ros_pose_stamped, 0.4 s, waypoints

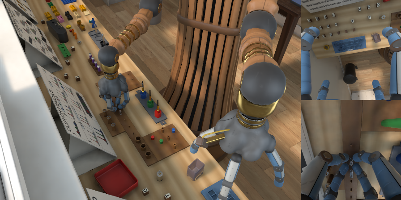R 554 -219 33, 0 0 -100, -20 98 0, 21, tips 0 -20 179, 20 0 179, 0 20 179, -21 0 179. L 849 359 361, 0 0 -100, 0 -100 0, 195, tips 0 110 179, 110 0 179, 0 -110 179, -110 0 179. Camera 1302 361 1020, -61 -33 -72, -45 89 -2
right_pose: {position: {x: 0.5542, y: -0.2194, z: 0.0333}, orientation: {x: 0.098, y: -0.995, z: 0.000, w: 0.001}}
right_gripper: {position: 0.0209}
right_thumb: {thumb_x: 0.0000, thumb_y: -0.0204, thumb_z: 0.1787}
right_index: {index_x: 0.0204, index_y: -0.0003, index_z: 0.1786}
right_middle: {middle_x: -0.0003, middle_y: 0.0201, middle_z: 0.1791}
right_ring: {ring_x: -0.0208, ring_y: -0.0005, ring_z: 0.1791}
left_pose: {position: {x: 0.8487, y: 0.3588, z: 0.3606}, orientation: {x: -1.000, y: 0.000, z: 0.001, w: 0.000}}
left_gripper: {position: 0.1954}
left_thumb: {thumb_x: 0.0000, thumb_y: 0.1098, thumb_z: 0.1788}
left_index: {index_x: 0.1098, index_y: 0.0000, index_z: 0.1788}
left_middle: {middle_x: 0.0000, middle_y: -0.1098, middle_z: 0.1788}
left_ring: {ring_x: -0.1098, ring_y: 0.0000, ring_z: 0.1788}

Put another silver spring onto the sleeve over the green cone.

right_pose: {position: {x: 0.5540, y: -0.2192, z: 0.0309}, orientation: {x: 0.098, y: -0.995, z: 0.000, w: 0.000}}
right_gripper: {position: 0.0045}
right_thumb: {thumb_x: 0.0000, thumb_y: -0.0117, thumb_z: 0.1788}
right_index: {index_x: 0.0128, index_y: -0.0003, index_z: 0.1787}
right_middle: {middle_x: -0.0003, middle_y: 0.0107, middle_z: 0.1783}
right_ring: {ring_x: -0.0114, ring_y: -0.0005, ring_z: 0.1782}
left_pose: {position: {x: 0.8485, y: 0.3588, z: 0.3607}, orientation: {x: -1.000, y: 0.000, z: 0.001, w: 0.001}}
